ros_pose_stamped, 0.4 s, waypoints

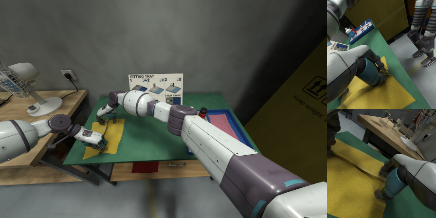R 685 385 23, -1 5 -100, -3 100 5, 58, tips 22 20 153, 34 99 155, 9 99 155. L 480 367 32, 0 -1 -100, 0 100 -1, 0, tips 24 -44 151, 32 -66 152, 8 -57 152. Base. Head -3 46. Camera 163 -5 679, 70 -3 -72, -5 -100 0
right_pose: {position: {x: 0.6853, y: 0.3849, z: 0.0225}, orientation: {x: 0.014, y: -1.000, z: -0.027, w: 0.003}}
right_gripper: {position: 0.0584}
right_thumb: {thumb_x: 0.0223, thumb_y: 0.0198, thumb_z: 0.1534}
right_index: {index_x: 0.0337, index_y: 0.0986, index_z: 0.1548}
right_middle: {middle_x: 0.0090, middle_y: 0.0986, middle_z: 0.1547}
left_pose: {position: {x: 0.4797, y: 0.3674, z: 0.0323}, orientation: {x: 0.001, y: 1.000, z: -0.004, w: 0.001}}
left_gripper: {position: 0.0000}
left_thumb: {thumb_x: 0.0239, thumb_y: -0.0440, thumb_z: 0.1509}
left_index: {index_x: 0.0320, index_y: -0.0659, index_z: 0.1517}
left_middle: {middle_x: 0.0082, middle_y: -0.0571, middle_z: 0.1521}
base: {forward: 0.0000, left: 0.0000, turn_left: 0.000}
head: {pan: -0.048, tilt: 0.800}

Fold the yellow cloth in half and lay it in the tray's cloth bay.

right_pose: {position: {x: 0.6853, y: 0.3777, z: 0.0193}, orientation: {x: 0.015, y: -1.000, z: -0.006, w: 0.004}}
right_gripper: {position: 0.0644}
right_thumb: {thumb_x: 0.0213, thumb_y: 0.0142, thumb_z: 0.1533}
right_index: {index_x: 0.0338, index_y: 0.0988, index_z: 0.1549}
right_middle: {middle_x: 0.0089, middle_y: 0.0991, middle_z: 0.1548}
left_pose: {position: {x: 0.4797, y: 0.3679, z: 0.0319}, orientation: {x: 0.001, y: 1.000, z: -0.004, w: 0.000}}
left_gripper: {position: 0.0004}
left_thumb: {thumb_x: 0.0234, thumb_y: -0.0575, thumb_z: 0.1461}
left_index: {index_x: 0.0316, index_y: -0.0635, index_z: 0.1508}
left_middle: {middle_x: 0.0073, middle_y: -0.0501, middle_z: 0.1482}
base: {forward: -0.0001, left: 0.0001, turn_left: 0.000}
head: {pan: -0.049, tilt: 0.800}
